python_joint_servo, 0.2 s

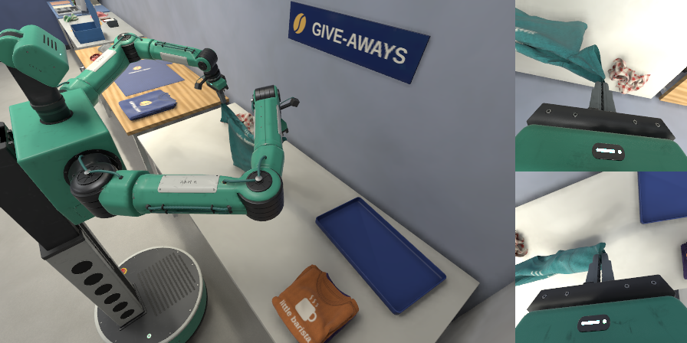R joints 97 47 -87 99 -98 86 -120, 665 -251 351, 30 0 -95, -13 -99 -4, 4. L joints 107 34 -102 94 89 -79 -118, 673 158 348, 28 1 -96, -4 100 0, 2. Torso joints 707. Base. Camera 112 -840 950, 44 58 -69, 79 -61 0
right.servo_j([1.697, 0.818, -1.522, 1.720, -1.709, 1.503, -2.100])
right.gripper.move(0.004)
left.servo_j([1.868, 0.598, -1.772, 1.642, 1.560, -1.387, -2.059])
left.gripper.move(0.002)
torso.move(0.707)
base.move(0.000, 0.000, 0.000)

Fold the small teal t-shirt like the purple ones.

right.servo_j([1.731, 0.782, -1.508, 1.611, -1.699, 1.516, -2.257])
right.gripper.move(0.006)
left.servo_j([1.903, 0.573, -1.763, 1.584, 1.564, -1.390, -2.110])
left.gripper.move(0.000)
